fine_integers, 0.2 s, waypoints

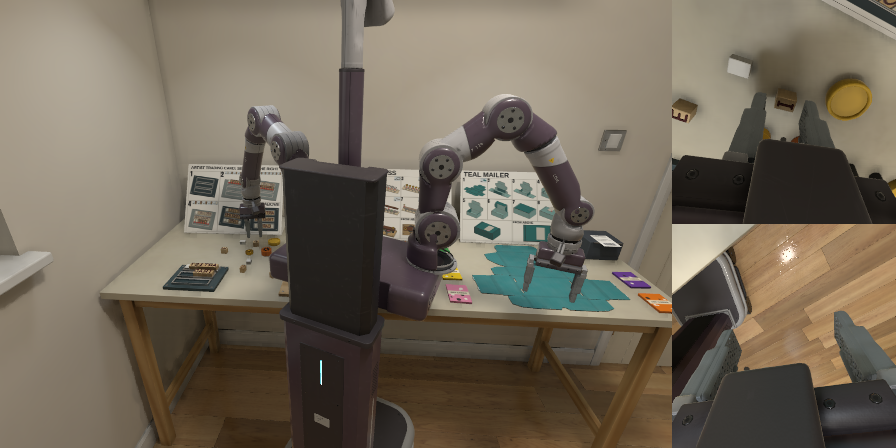R 141 -476 147, 0 0 -100, 0 -100 0, 94. L 223 530 52, -1 0 -100, 59 -81 -1, 35. Base. Camera -788 -321 674, 82 40 -41, 44 -90 1
14149,-47624,14711,-31378,-17,-39,9400,22335,53042,5219,-29822,-9705,171,3507,0,0,0

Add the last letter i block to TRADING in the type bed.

14125,-47635,14705,-31377,-17,-61,9400,22597,53065,5009,-29921,-9525,55,3507,6,-11,-2
